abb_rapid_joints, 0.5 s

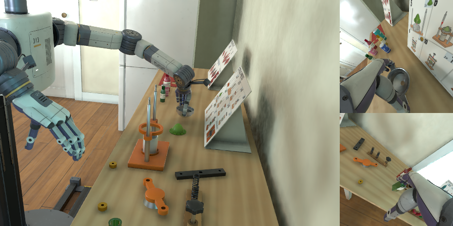R joints -12 59 50 123 72 -98 8, 384 -485 270, 0 0 -100, 100 0 0, 96, tips 15 -12 123, 21 106 124, 4 106 125, -13 107 122, -28 104 102. L joints 81 34 -100 65 59 -94 126, 645 355 64, 0 0 -100, -1 -100 0, 96, tips 16 21 119, 22 -116 119, 4 -116 121, -12 -108 121, -28 -104 102. Torso joints 684. Base. Camera 686 -1106 636, -7 92 -38, 99 10 7
T_ROB_R: MoveAbsJ [-12.2,59.0,50.2,122.9,71.7,-97.9,7.8], vmax, fine, tool0;
T_ROB_R: g_MoveTo 96.0;
T_ROB_R: Set_thumb [15.0,-11.9,123.1];
T_ROB_R: Set_index [21.1,105.6,124.2];
T_ROB_R: Set_middle [4.0,106.2,125.3];
T_ROB_R: Set_ring [-12.5,106.7,121.6];
T_ROB_R: Set_little [-28.1,104.4,102.2];
T_ROB_L: MoveAbsJ [80.7,33.8,-100.1,65.4,58.5,-93.8,125.6], vmax, fine, tool0;
T_ROB_L: g_MoveTo 96.0;
T_ROB_L: Set_thumb [15.7,20.6,118.6];
T_ROB_L: Set_index [21.5,-115.7,118.6];
T_ROB_L: Set_middle [4.1,-115.6,120.6];
T_ROB_L: Set_ring [-12.0,-107.8,121.2];
T_ROB_L: Set_little [-27.8,-103.9,102.5];
Set_torso [683.9];
Set_base [0.0,0.0,0.0];

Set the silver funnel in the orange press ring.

T_ROB_R: MoveAbsJ [-12.1,58.9,50.2,122.9,71.6,-98.0,7.6], vmax, fine, tool0;
T_ROB_L: MoveAbsJ [92.7,40.5,-98.9,88.7,60.0,-101.9,118.9], vmax, fine, tool0;
T_ROB_L: Set_thumb [13.7,9.7,121.6];
T_ROB_L: Set_index [20.5,-101.7,123.6];
T_ROB_L: Set_middle [4.1,-106.6,122.6];
T_ROB_L: Set_ring [-12.1,-107.6,121.2];
T_ROB_L: Set_little [-28.2,-105.8,102.0];
Set_base [0.0,0.1,0.0];
